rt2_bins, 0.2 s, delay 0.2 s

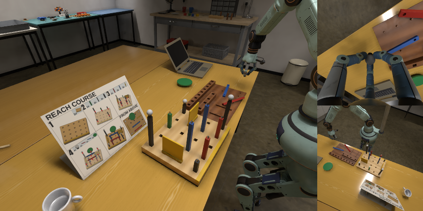R 316 -409 851, 1 -1 -100, 85 53 0, 18, tips 0 -17 146, 15 8 146, -15 8 146. Base. Camera 182 848 1373, 47 -67 -58, -82 -57 -1

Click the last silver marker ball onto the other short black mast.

0 135 174 139 128 129 127 250 128 128 128 128 128 128 128 128 128 128 128 128
